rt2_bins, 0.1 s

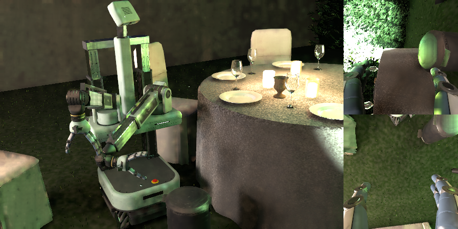R 618 -437 789, 0 0 -100, 58 81 0, 126, tips 0 -75 146, 12 74 147, -12 74 147. L 475 -111 551, 58 80 -11, -6 -9 -99, 126, tips 0 75 146, 12 -74 146, -12 -74 146. Camera 1989 -645 1430, -85 40 -35, 44 90 -5

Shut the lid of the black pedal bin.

0 128 128 128 128 128 128 0 128 128 128 128 128 128 128 128 128 128 128 128 128 128 128 0 128 128 128 128 128 128 128 128 128
